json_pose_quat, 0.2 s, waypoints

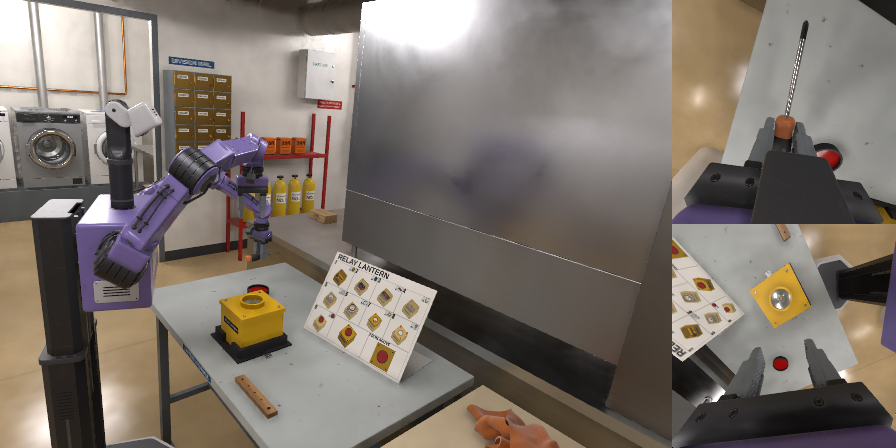R 420 18 429, 1 0 -100, -100 0 -1, 56. L 536 503 100, -1 -2 -100, 56 -83 1, 28. Base. Camera 219 -1345 809, 33 90 -28, 95 -32 8
{"right": {"position": [0.420, 0.018, 0.429], "rotation": [0.003, -0.706, 0.709, -0.001], "gripper": 0.056}, "left": {"position": [0.536, 0.503, 0.100], "rotation": [0.007, 0.956, 0.292, -0.006], "gripper": 0.028}, "base": [0.000, 0.000, 0.000]}

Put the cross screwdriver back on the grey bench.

{"right": {"position": [0.420, 0.019, 0.429]}, "left": {"position": [0.539, 0.516, 0.045], "rotation": [0.002, 0.977, 0.213, 0.002], "gripper": 0.000}}
